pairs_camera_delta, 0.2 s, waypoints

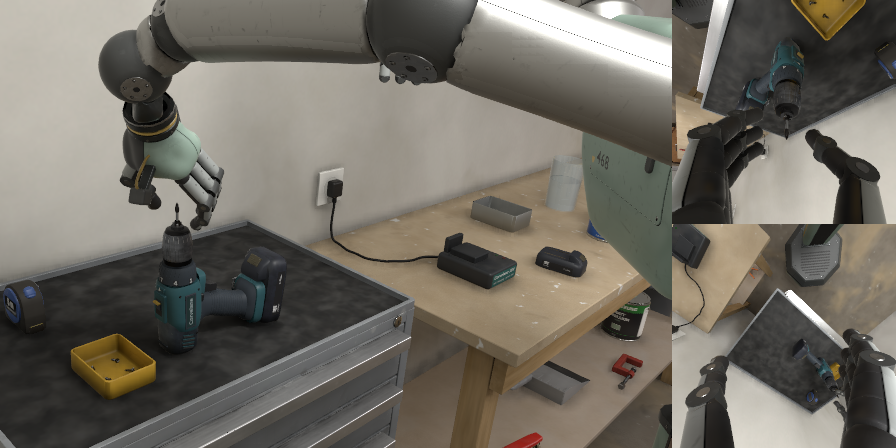R 90 -241 1042, -9 93 36, 3 36 -93, 126, tips 0 -75 145, 23 74 147, 0 74 147, -23 74 147. L -212 -28 923, 0 60 80, -98 -15 12, 49, tips 0 34 145, 23 -32 147, 0 -32 146, -23 -31 146. Camera 559, 9 -93 -36

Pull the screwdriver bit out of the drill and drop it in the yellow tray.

R: position x=+0 y=+0 z=+0 rotation rx=+0.0 ry=+0.0 rz=+0.1 | L: position x=+0 y=+1 z=+0 rotation rx=+0.0 ry=+0.1 rz=+0.0 grip=-1 thumb thumb_x=+0 thumb_y=+0 thumb_z=+0 index index_x=+0 index_y=+0 index_z=+0 middle middle_x=+0 middle_y=+0 middle_z=+0 ring ring_x=+0 ring_y=+0 ring_z=+0
